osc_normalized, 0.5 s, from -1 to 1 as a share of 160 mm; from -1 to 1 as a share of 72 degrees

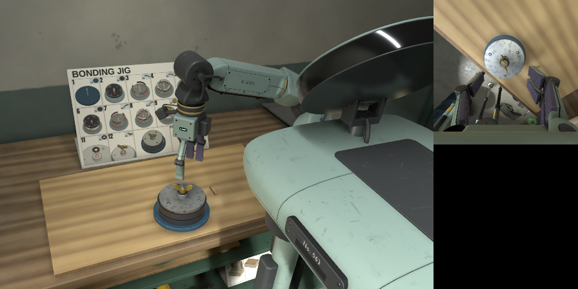R 482 172 170, 0 1 -100, 75 -67 0, 84. Base. Camera -271 462 726, 77 -37 -52, -39 -92 8

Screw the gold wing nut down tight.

[-0.034, -0.194, 0.395, 0.000, -0.002, 0.000, -0.95, 0.000, 0.000, 0.000]
